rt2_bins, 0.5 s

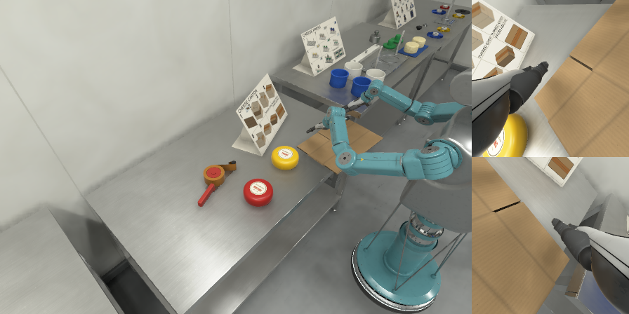R 600 -182 873, -23 -4 -97, 96 18 -24, 29, tips 56 104 75, 27 143 97, 4 153 102. L 589 103 873, -24 3 -97, -96 12 24, 30, tips 55 -104 74, 27 -143 97, 5 -153 102. Base. Camera -97 1179 1946, 58 -42 -70, -62 -79 -4

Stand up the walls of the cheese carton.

0 128 128 128 128 128 128 34 112 47 167 123 99 149 128 95 145 128 128 128 128 128 128 175 128 128 128 128 128 128 128 128 128 128 128 128
